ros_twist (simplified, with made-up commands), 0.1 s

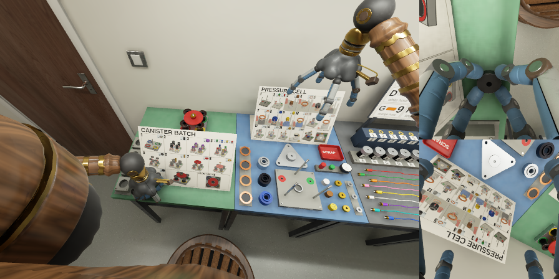R 750 -214 1235, 0 0 -100, 0 100 0, 195, tips 0 -110 179, 109 0 179, 0 109 179, -109 0 179. L 299 368 871, -1 0 -100, -54 -84 0, 32, tips 0 26 178, 26 0 178, 0 -26 178, -26 0 178. Base. Camera 105 24 1720, 54 18 -82, 31 -95 0

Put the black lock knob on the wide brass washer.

right_twist: {linear: {x: 0.000, y: 0.000, z: 0.000}, angular: {x: 0.00, y: 0.00, z: 0.00}}
right_gripper: {position: 0.195}
right_thumb: {thumb_x: 0.000, thumb_y: 0.000, thumb_z: 0.000}
right_index: {index_x: 0.000, index_y: 0.000, index_z: 0.000}
right_middle: {middle_x: 0.000, middle_y: 0.000, middle_z: 0.000}
right_ring: {ring_x: 0.000, ring_y: 0.000, ring_z: 0.000}
left_twist: {linear: {x: 0.000, y: 0.000, z: 0.000}, angular: {x: 0.00, y: 0.00, z: 0.00}}
left_gripper: {position: 0.018}
left_thumb: {thumb_x: 0.000, thumb_y: 0.000, thumb_z: 0.000}
left_index: {index_x: 0.000, index_y: 0.000, index_z: 0.000}
left_middle: {middle_x: 0.000, middle_y: 0.000, middle_z: 0.000}
left_ring: {ring_x: 0.000, ring_y: 0.000, ring_z: 0.000}
cmd_vel: {linear: {x: 0.000, y: 0.000}, angular: {z: 0.00}}
